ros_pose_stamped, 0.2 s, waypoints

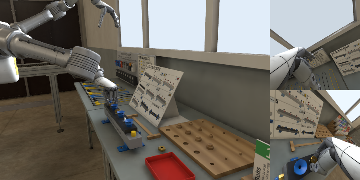R 520 -311 92, 0 -1 -100, 48 -88 0, 11, tips 15 31 134, 16 68 135, 7 48 68, -11 47 60. L 674 -30 506, 0 0 -100, -100 0 0, 104, tips 9 10 133, 25 -112 135, 6 -113 135, -11 -113 131. Camera 85 -1242 415, 51 82 -24, 84 -54 -5
right_pose: {position: {x: 0.5197, y: -0.3113, z: 0.0920}, orientation: {x: 0.969, y: 0.245, z: -0.002, w: 0.003}}
right_gripper: {position: 0.0110}
right_thumb: {thumb_x: 0.0154, thumb_y: 0.0312, thumb_z: 0.1339}
right_index: {index_x: 0.0163, index_y: 0.0684, index_z: 0.1353}
right_middle: {middle_x: 0.0074, middle_y: 0.0485, middle_z: 0.0682}
right_ring: {ring_x: -0.0107, ring_y: 0.0467, ring_z: 0.0603}
left_pose: {position: {x: 0.6738, y: -0.0299, z: 0.5057}, orientation: {x: -0.707, y: 0.707, z: 0.001, w: 0.000}}
left_gripper: {position: 0.1037}
left_thumb: {thumb_x: 0.0088, thumb_y: 0.0099, thumb_z: 0.1331}
left_index: {index_x: 0.0249, index_y: -0.1125, index_z: 0.1348}
left_middle: {middle_x: 0.0065, middle_y: -0.1126, middle_z: 0.1353}
left_ring: {ring_x: -0.0114, ring_y: -0.1132, ring_z: 0.1313}

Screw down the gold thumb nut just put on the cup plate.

right_pose: {position: {x: 0.5195, y: -0.3112, z: 0.0920}, orientation: {x: 0.979, y: 0.206, z: -0.003, w: 0.002}}
right_gripper: {position: 0.0000}
right_thumb: {thumb_x: 0.0154, thumb_y: 0.0551, thumb_z: 0.1259}
right_index: {index_x: 0.0204, index_y: 0.0451, index_z: 0.1264}
right_middle: {middle_x: 0.0074, middle_y: 0.0486, middle_z: 0.0682}
right_ring: {ring_x: -0.0107, ring_y: 0.0468, ring_z: 0.0603}
left_pose: {position: {x: 0.6740, y: -0.0293, z: 0.5056}, orientation: {x: -0.707, y: 0.707, z: 0.000, w: 0.000}}
